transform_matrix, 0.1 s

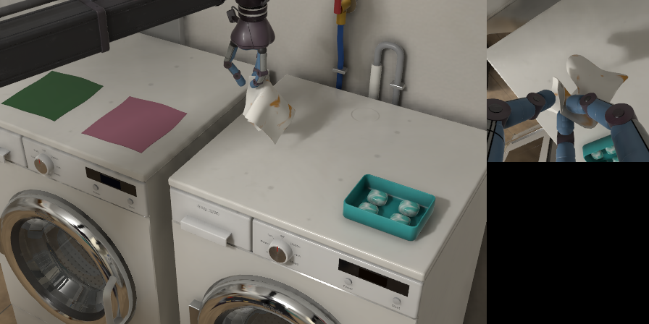R 474 -856 1050, 0 0 -100, -24 -97 0, 11, tips 0 -23 146, 8 2 145, -8 2 146. Camera -920 -501 1867, 79 -19 -58, -24 -97 -1
matrix: 0.970 -0.242 0.002 0.474 -0.242 -0.970 -0.001 -0.856 0.003 0.001 -1.000 1.050; gripper: 0.011; thumb: 0.000 -0.023 0.146; index: 0.008 0.002 0.145; middle: -0.008 0.002 0.146

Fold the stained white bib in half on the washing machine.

matrix: 0.974 -0.225 0.002 0.473 -0.225 -0.974 -0.001 -0.855 0.003 0.001 -1.000 1.050; gripper: 0.000; thumb: 0.000 -0.022 0.146; index: 0.002 0.001 0.143; middle: -0.002 0.001 0.143
